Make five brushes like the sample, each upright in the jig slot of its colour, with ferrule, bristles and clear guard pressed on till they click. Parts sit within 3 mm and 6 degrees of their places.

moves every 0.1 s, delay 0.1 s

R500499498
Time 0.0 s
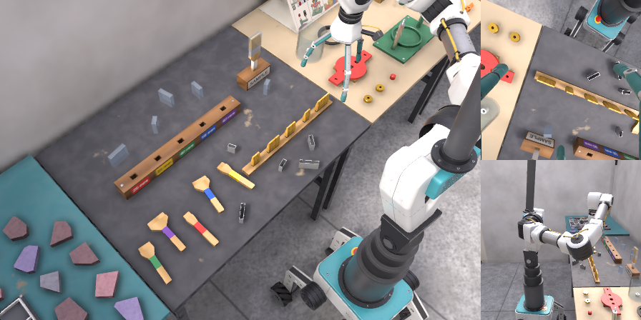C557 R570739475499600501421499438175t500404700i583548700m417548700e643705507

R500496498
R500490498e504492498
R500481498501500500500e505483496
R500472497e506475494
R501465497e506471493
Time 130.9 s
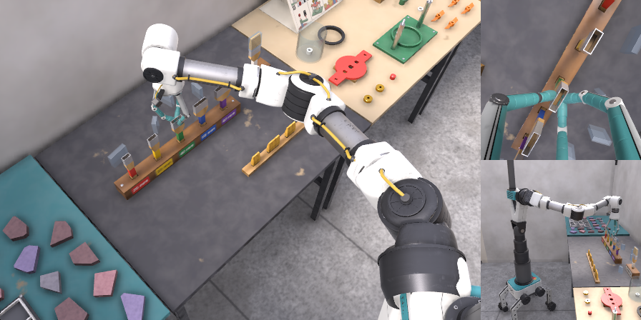C557 R455760447502600501429501570005t500486699i504505697m496505698e540699416

R501502499
R501497499
R501494499
R501492498i483485490m519482489
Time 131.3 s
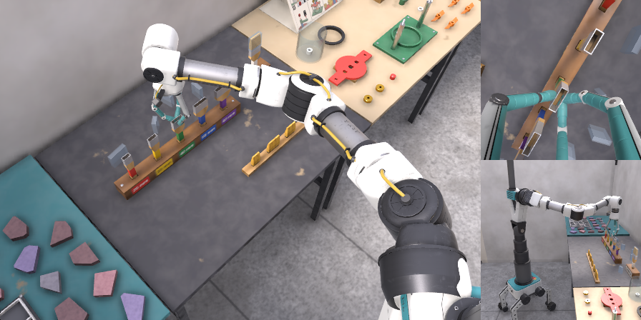C557 R455759447502600501429501570005t500486699i504505697m496505698e540699416

R502492498
R502493498
hold
Ri484484490
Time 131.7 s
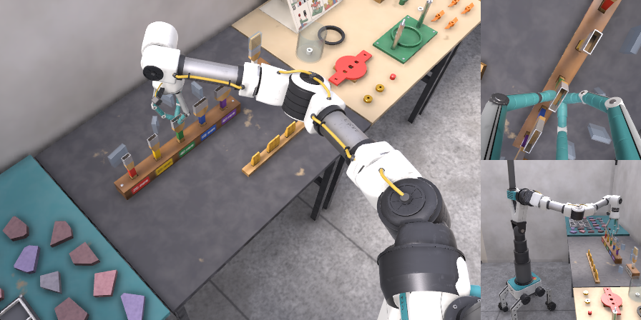C557 R455758447502600501429501570005t500486699i504505697m496505698e540699416

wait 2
R501501499
R501504499t500516494i488488493m514486492
Rt500505498i496496498m505495498
Rt500499500i501500500m499500500
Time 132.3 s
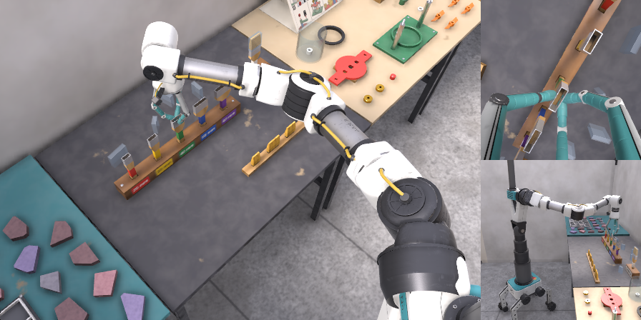C557 R455758447502600501429501570005t500486699i504505697m496505698e540699416

Rt500499500i501501500m499501500
Rt500499500i501501500m498501500
Rt500499500i502501500m498501500
Rt500495500i507503500m493503500
Rt500492500i511505501m489505501
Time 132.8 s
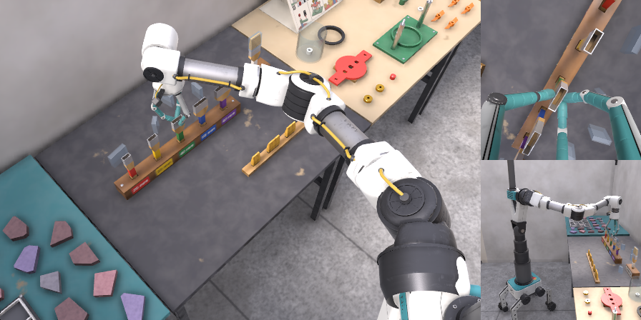C557 R455759447502600501429501570011t500483699i506506698m494506698e540699416

Rt500494500i510504501m490504501
Rt500499500i507502501m493502501
R501496498i504501501
R501480498m498501501
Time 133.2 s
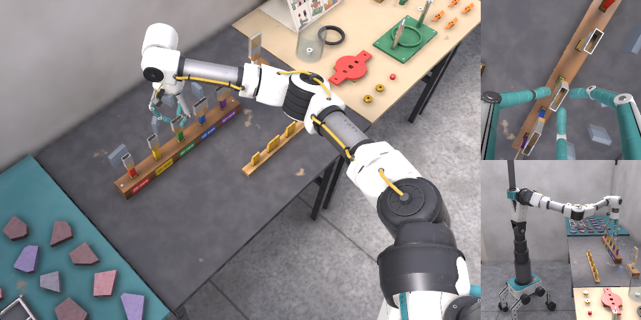C557 R455759447502600501429501570031t500476699i518511699m482511699e540699416

R504466497m498501500
R521472494e520487511
R542489489i501500500
R563501484
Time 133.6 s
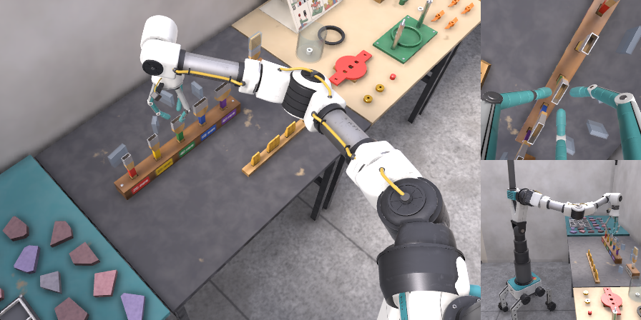C557 R456752447502600501429501570033t500477699i519511699m480512699e542696417

R574503480499501501500
R579500478
R580500477
R579507476499500500500
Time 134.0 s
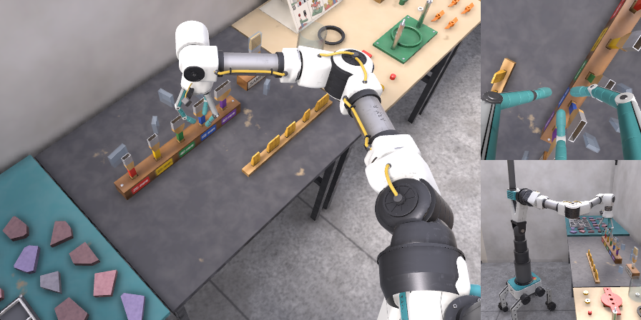C557 R474753443501600502429499571034t500477699i520511699m480512699e568688426

R577517476
R569530478e551444490
R559540481
R542545486
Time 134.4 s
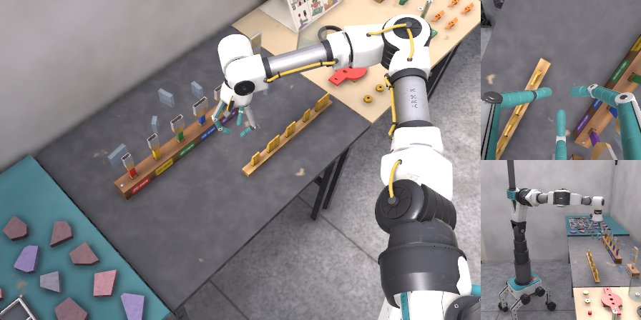C557 R502758435501600502429499570034t500477699i520511699m480512699e591665425

R527543490
R514530494
hold
hold
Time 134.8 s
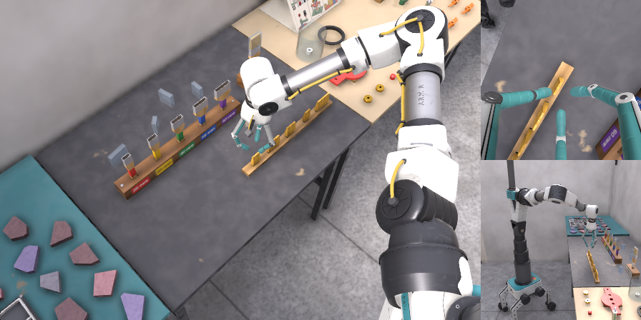C557 R513770432501600501429500571034t500477699i520511699m480512699e596660424

hold
R501499499
R501499499
hold
hold
R500499499
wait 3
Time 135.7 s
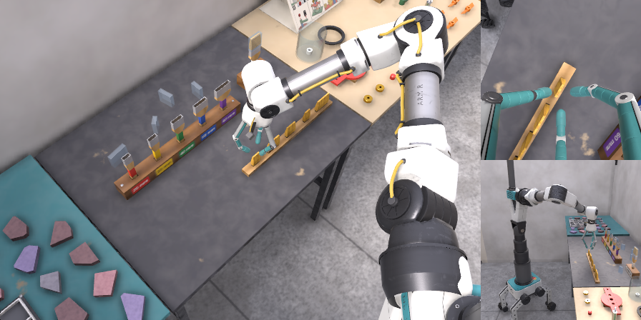C557 R514773432501600501429500571034t500477699i520511699m480512699e595660424

R500510497
R500520496500499501500
R500527496
R500527497
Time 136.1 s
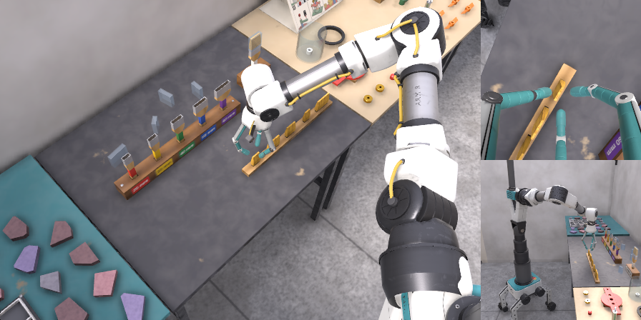C557 R514777431501600501429500570034t500477699i520511699m480512699e595661424

R501522497
R502518498
R502514498
R501511498
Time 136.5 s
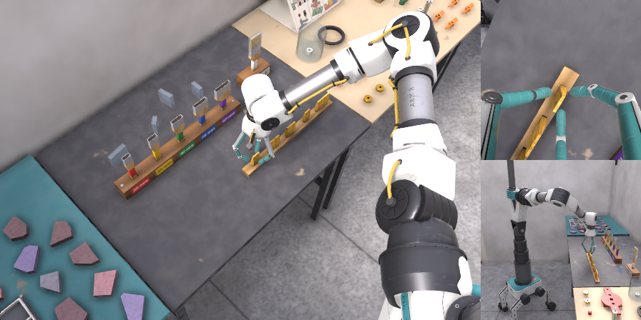C557 R514785431500600501429500570034t500477699i520511699m480512699e592664425

hold
hold
hold
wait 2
R501499499t500501500i498499500m502499500
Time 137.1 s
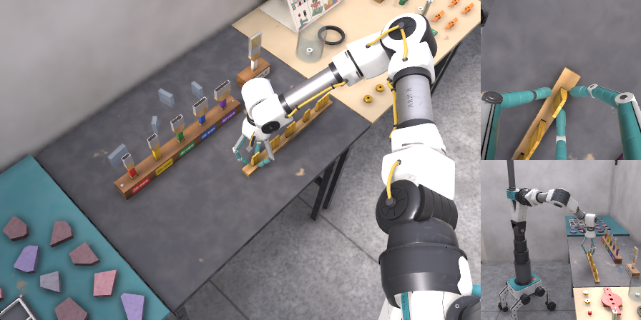C557 R513787431500600501429500570034t500477699i520511699m480512699e591666425

Rt500504500i496498500m504498500
hold
Rt500504500i496498500m504498500
Rt500504500i496498500m504498500
Ri496498500m503498500
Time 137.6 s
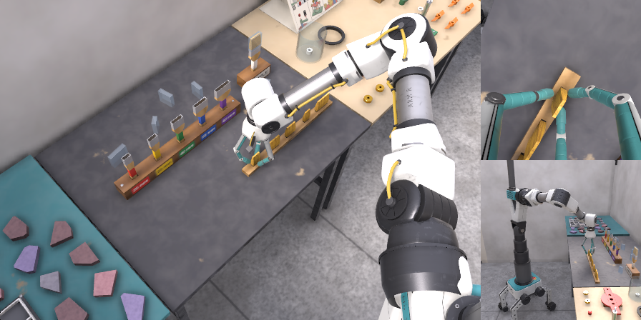C557 R514788431500600501429500570025t500481699i516509699m484510699e591666425

Rt500504500i496498500m503498500
Rt500504500i496498500m503498500
Ri496498500m504498500
R500498499t500498500i501500500m504497500
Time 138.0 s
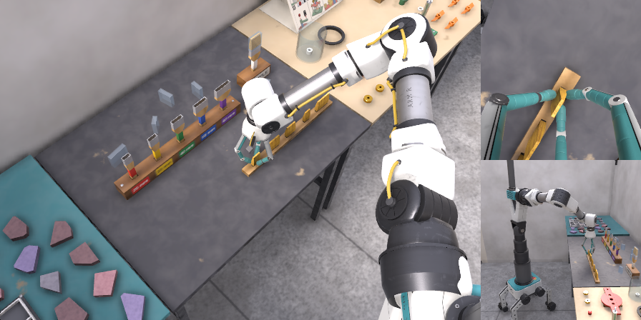C557 R514788431500600501429500570016t500485699i512507699m487508699e591666425

R500496499t500498500i501500500m504497500
R500492499m504497500
R501487499t500501500i499499500m501499500
R501479499t500505498i493496497m506496497
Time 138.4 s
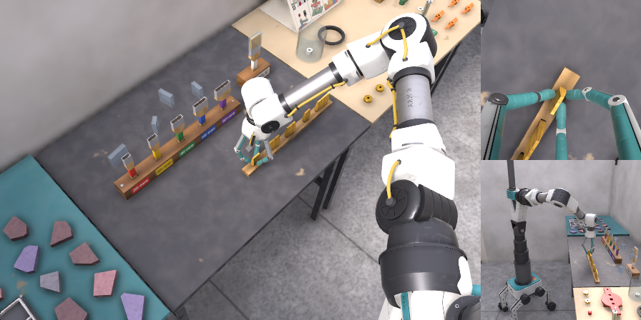C557 R513787431500600501429500570015t500483699i512507700m491506700e591665425

R499472500t500506498i492495497m506496497
R490463499t500506498m506496497
R479457498i497497500m505495498
R461456498500500499500t500506499i498497500m504495498
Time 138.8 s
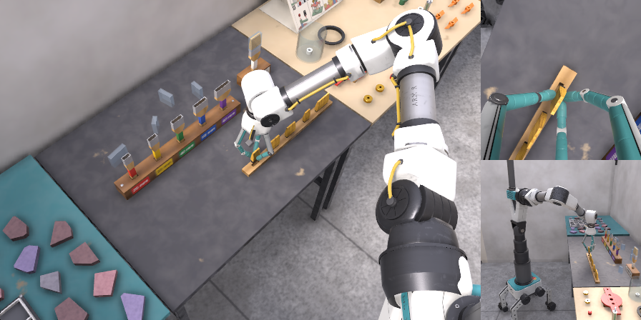C557 R513781431500600501429499570010t500485699i508505698m493506699e593662425

R444459498
R430463497500500498500
R422466498500500498500
R420466498500500498500
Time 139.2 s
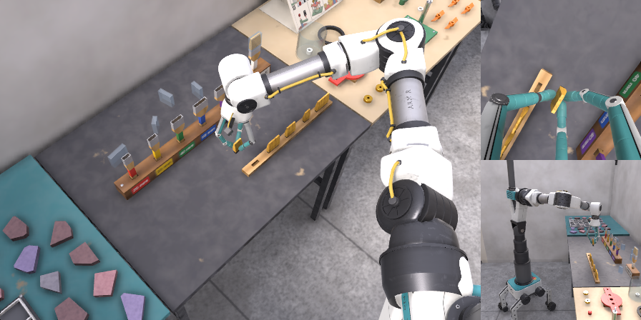C557 R497766430501600501428500570009t500485699i508505699m493505699e585672427

R421466498e417561487
R422466497500500499500i498496498m502494498e411544480
R423466498501500499500
R424467498501500498500
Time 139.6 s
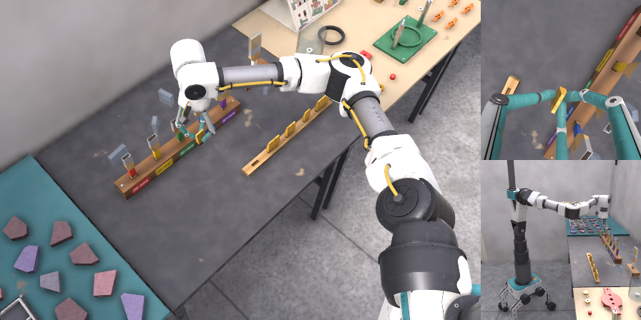C557 R470755430503600499429502570009t500485699i507505699m493505699e560693424

R427470498i497497498m505497498
R438482498
R453495499
R473502500
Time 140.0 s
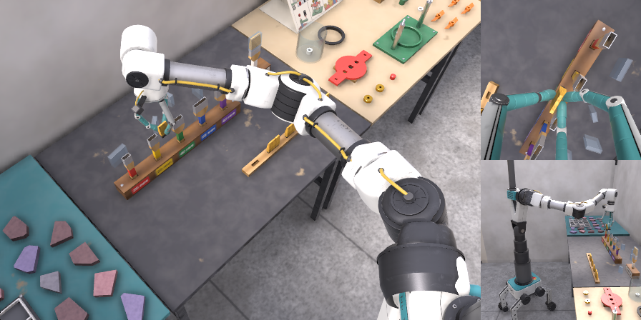C557 R449747430505600499429504570009t500485699i507505698m493505698e530696412

hold
R497500500
hold
R501499499t500505498i497497499m503495498
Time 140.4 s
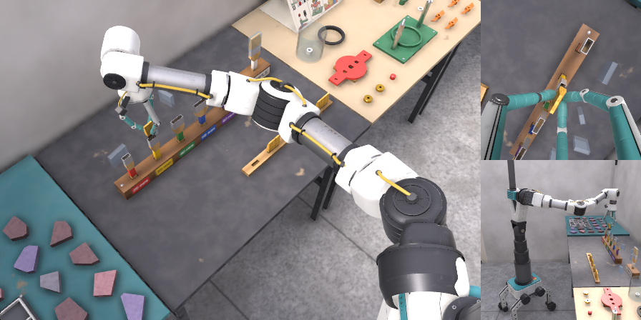C557 R439747430505600500429504570009t500485699i507505698m494506698e522695407

hold
R501499500497501500500
R502500502491502500500
R501502503489503500500
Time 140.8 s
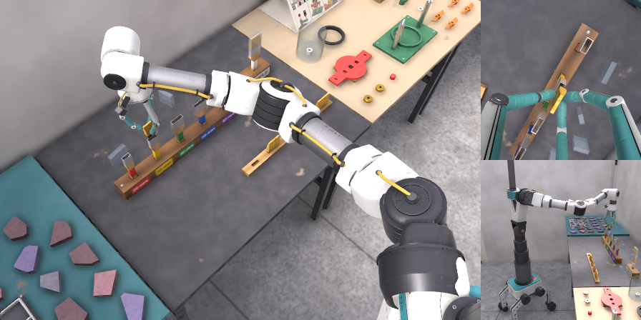C557 R439747430505600500429504570008t500485699i507505698m494505698e522695407

R502505501491502500500
R501506499
R502506498
R502506499
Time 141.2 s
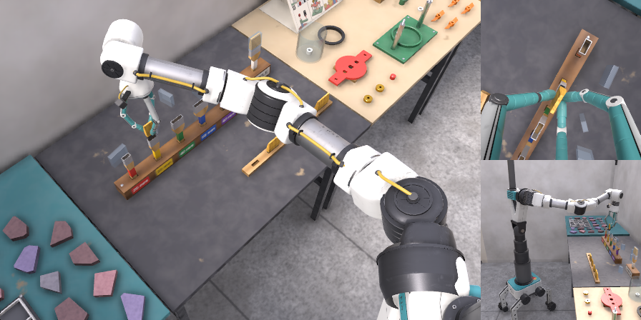C557 R439749431505599489430511571008t500485699i507505698m494505698e520694405

R502506499
R502505499
hold
hold
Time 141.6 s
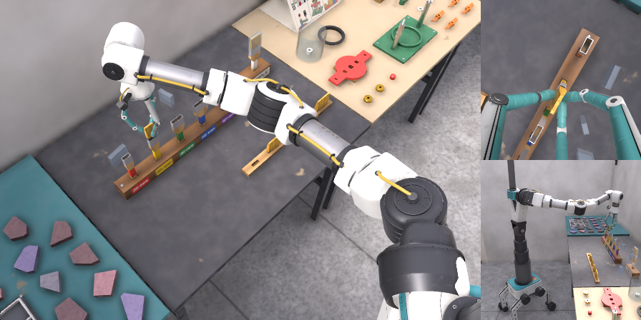C557 R439751431505599489430511571008t500485699i507505698m494505698e520695405

hold
R503502498504500503500t500509497i493494497m507493497
R504504497507501506500t500520493i480486490m520485490
R505507497507501506500t500532486i466478479m535477479
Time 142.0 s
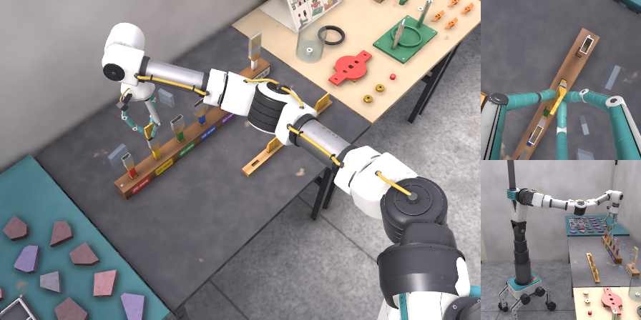C557 R439752431504599490430510571008t500485699i506505698m494505698e521695405

R504511497t500537483i462476475m539474474
R501515497
R500517498t500535484i462476475m538475474
R501516498t500534485
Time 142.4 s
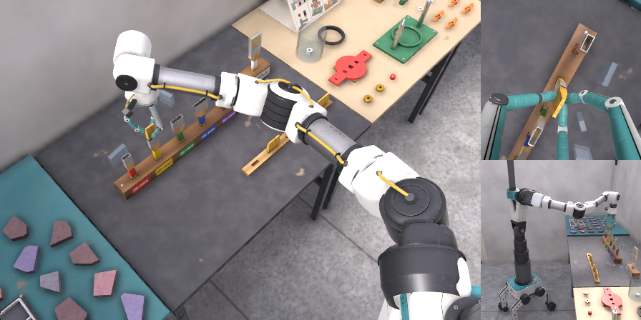C557 R439754431499600496431502572004t500488697i504505697m497505697e527699409

R501514498
hold
R501510499
R501504499
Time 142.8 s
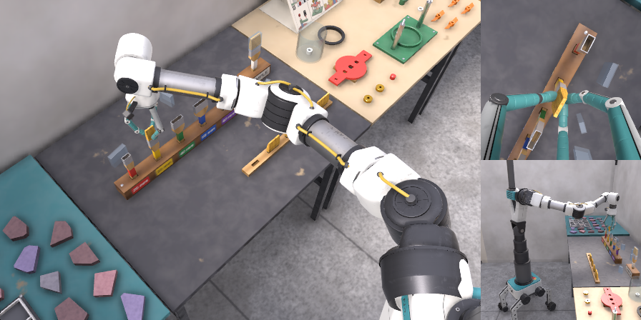C557 R439755430498600496431502572004t500488697i504506697m497506697e527700409

R502497499
R502493498e500495501
R502490499t500534484e499493501
Rm538474474
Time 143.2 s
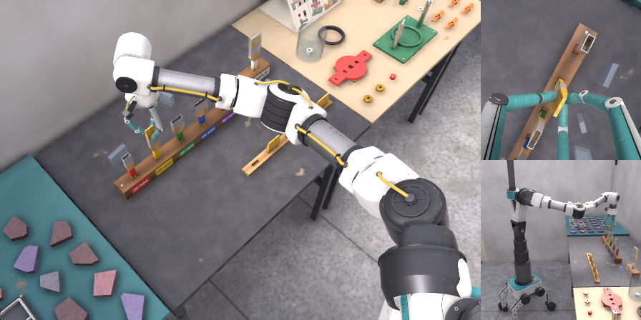C557 R439755431499600496431502572004t500488697i504506697m497506697e527699409

R502492498
hold
hold
hold
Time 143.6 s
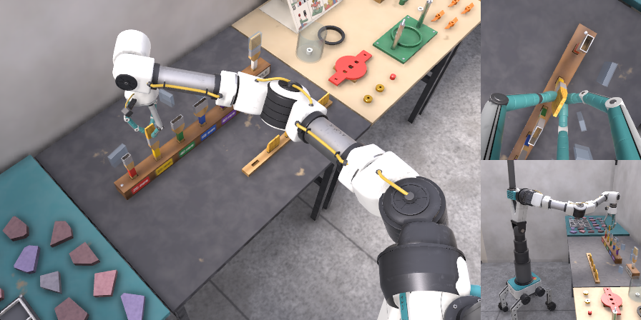C557 R439753431499600496431502572004t500488697i504506697m497506697e527698409

hold
hold
hold
R502498498
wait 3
R501502498
R501506498t500526489i471481483m530480482
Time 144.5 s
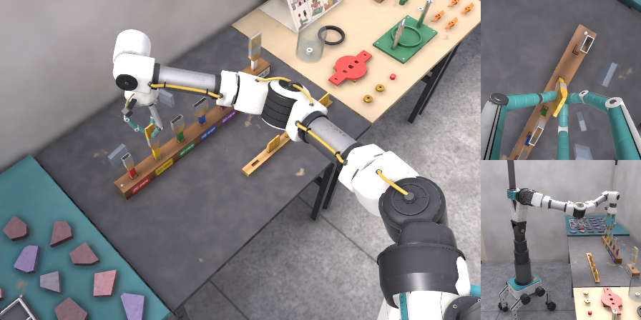C557 R439753431499600496431502572004t500488697i504506697m497506697e528698410

R501506498t500509497i490493495m511493495
Rt500499500i501500500m499500500
Rt500499500i501501500m499501500
Rt500499500i501501500m499500500
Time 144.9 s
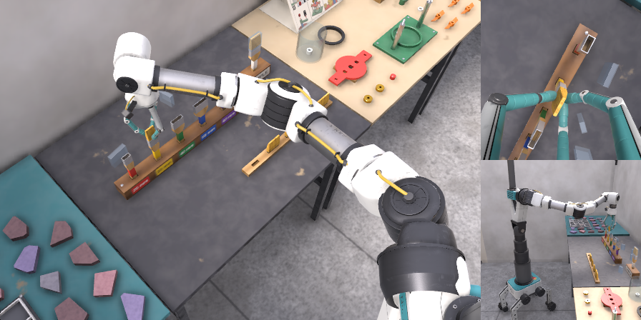C557 R439755430499600496431502572007t500486697i505506697m496507698e528698409

Rt500499500i501501500m499500500
Rt500494500i506503500m493502500
Rt500490501i510504501m487504501
Ri510503501m487504501
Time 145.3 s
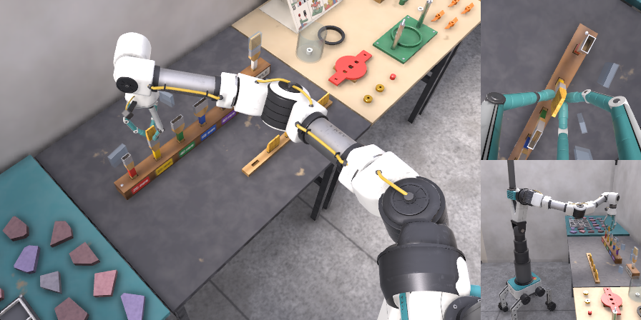C557 R439755430499600496431502572016t500481698i509509697m492508698e528698409

Rt500497501i507501501m492502501
R501495499i505501501m496501501
R501480499t500502501
R500463499500498500500t500501501
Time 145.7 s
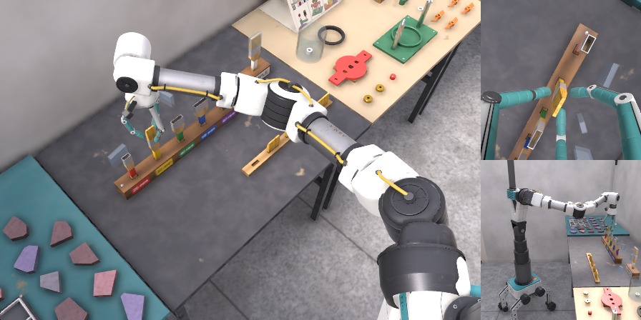C557 R439754430499600496431503572033t500476699i519511699m481512699e528698409

R501450498500488501500
R504447498501477501500
R515457500501468502500e506481508
R528471502501464502500e523483518
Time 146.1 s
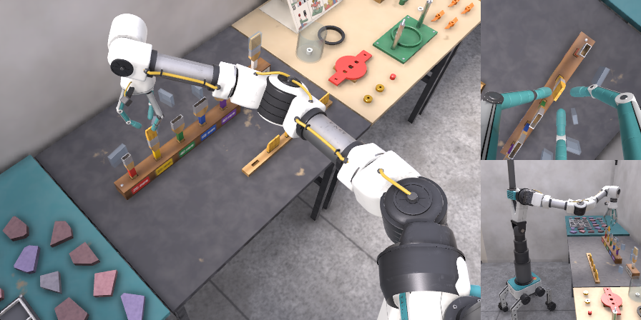C557 R439740431499600496421501561033t500477700i520512699m480512699e526693409

R539485504501462501500e539486524
R546492505501462501500e545490525
R548497504501462501500
R549499504501462501500
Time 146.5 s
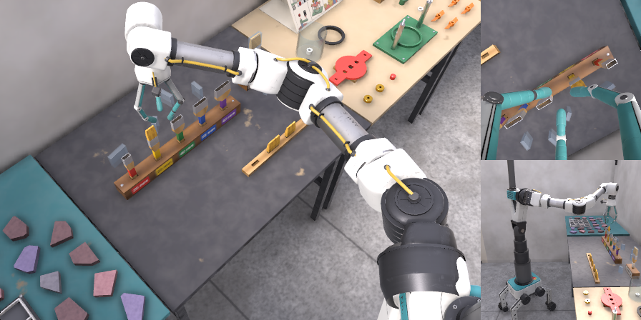C557 R451734433498600497403499522033t500477700i520512699m480512699e536688416

R549499504501462501500
R550498504500462501500
R549498504500462501500
R549497504500462501500
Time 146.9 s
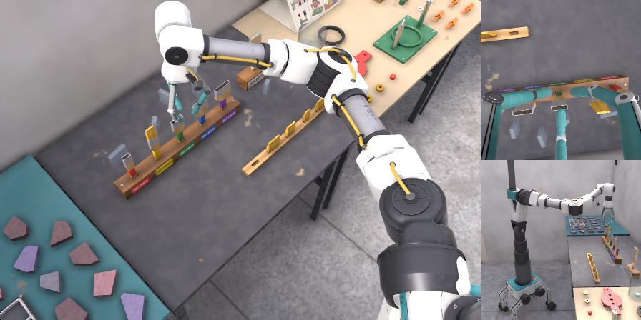C557 R465735435498600498401498485033t500477700i520512699m480512699e553686423

R550498505501462500500
R551498505501462500500
R551499505501462500500
R550499505500462501500
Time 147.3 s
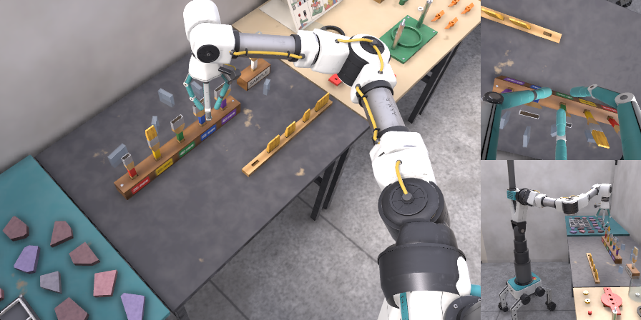C557 R482735438498600498420497440033t500477700i520512699m480512699e571681426

R550502506500462501500
R549505506501462501500
R547511506501462500500
R545517504501462500500
